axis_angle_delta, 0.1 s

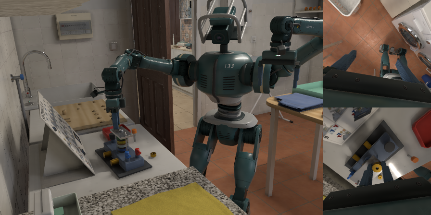R 590 -253 996, 0 0 -100, -86 -52 0, 24. L 319 313 1157, 0 0 -100, 0 -100 0, 110. Base. Camera 1408 499 1411, -80 -52 -30, -53 85 -5

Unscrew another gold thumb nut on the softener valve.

right rotation: 0.00 0.00 1.00 30.0; gripper: 1.6
left position: 0.0 0.0 0.0
base: 0.0 0.0 0.0
